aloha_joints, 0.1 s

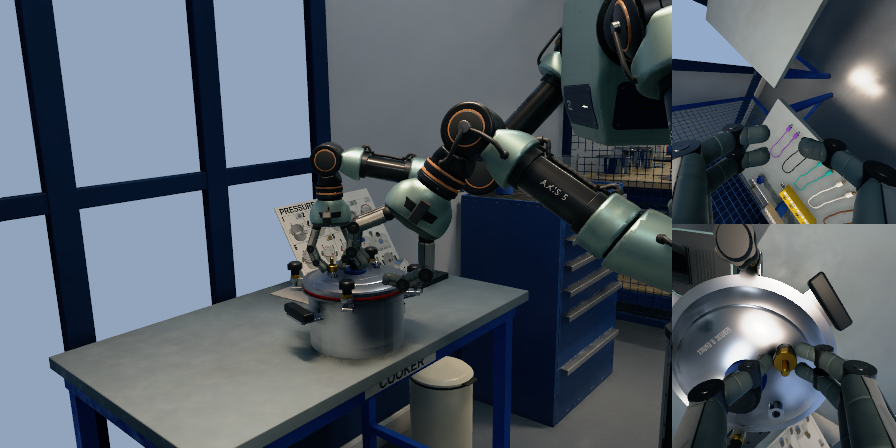R joints 36 -6 66 -5 -102 -7, 597 -191 200, 0 0 -100, 99 16 0, 22, tips 0 -20 146, 12 20 147, -12 19 147. L joints -12 28 141 19 -90 21, 438 282 319, 58 0 -81, -81 0 -58, 25, tips 0 22 130, 12 -20 131, -12 -20 130. Torso joints 943. Base. Camera 322 1064 556, 20 -96 -20, -98 -20 -4
[-0.205, 0.489, 2.463, 0.326, -1.574, 0.372, 0.20, 0.000, 0.022, 0.130, 0.012, -0.020, 0.131, -0.012, -0.020, 0.130, 0.620, -0.098, 1.155, -0.083, -1.773, -0.124, 0.18, 0.000, -0.020, 0.146, 0.012, 0.020, 0.147, -0.012, 0.019, 0.147, 0.943, 0.000, 0.000, 0.000]

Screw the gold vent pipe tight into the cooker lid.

[-0.204, 0.489, 2.463, 0.326, -1.574, 0.372, 0.20, 0.000, 0.022, 0.130, 0.012, -0.021, 0.130, -0.012, -0.020, 0.130, 0.620, -0.099, 1.152, -0.084, -1.772, -0.083, 0.03, 0.000, -0.017, 0.146, 0.012, 0.014, 0.147, -0.012, 0.016, 0.147, 0.943, 0.000, 0.000, 0.000]
